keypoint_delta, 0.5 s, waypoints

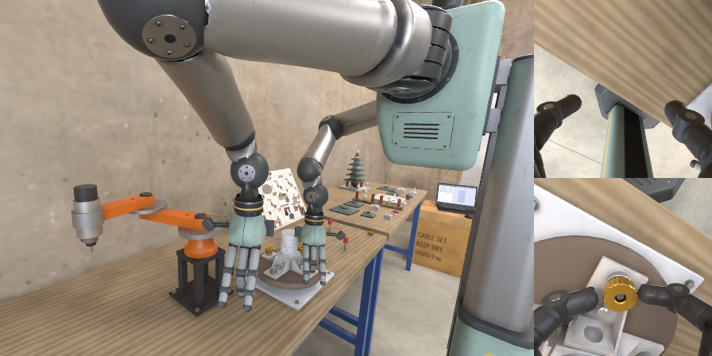R 155 428 731, -1 100 -9, -9 -9 -99, 31, tips 0 -29 128, 23 102 129, 0 19 130, -23 102 129. L -31 317 498, 0 100 0, 14 0 99, 74, tips 0 47 145, 23 -101 131, 0 -45 146, -23 -101 131. Base. Camera 496, 1 19 98, 100 -4 0

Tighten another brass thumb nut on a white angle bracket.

R499502502497498474505501519t500511501i500500501m500497500r500500500 L500500500501500504499500495t500500500i500497497m500501500r500498498 B500500500
